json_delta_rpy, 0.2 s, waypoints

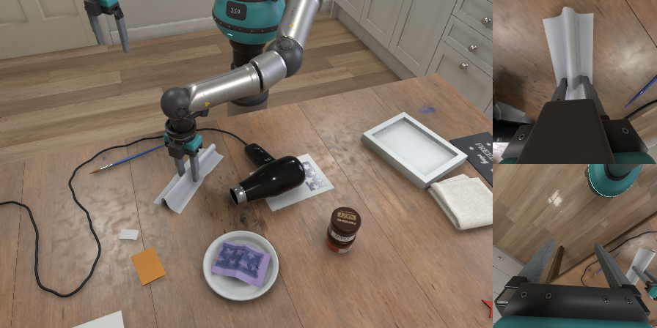R 342 -249 196, 0 0 -100, 0 100 0, 80. L 528 93 14, 0 0 -100, 2 -100 0, 31. Camera 1024 499 744, -60 -29 -74, -45 89 1

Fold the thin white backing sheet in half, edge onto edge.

{"right": {"position": {"x": -0.1, "y": 0.1, "z": 0.3}}, "left": {"position": {"x": 0.0, "y": 0.5, "z": 22.7}, "rotation": {"roll": -0.2, "pitch": 0.2, "yaw": 0.3}, "grip": 0.26}}
